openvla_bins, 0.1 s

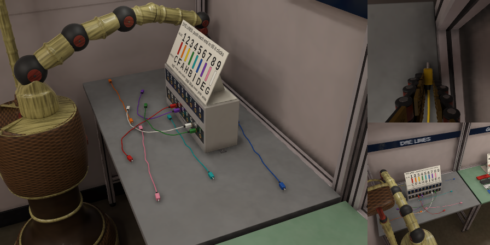R 96 -296 2119, 3 74 67, 94 -26 24, 13. Base. Camera 1737, -3 -85 -52

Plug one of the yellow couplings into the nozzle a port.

121 118 121 128 130 130 0 128 128 128
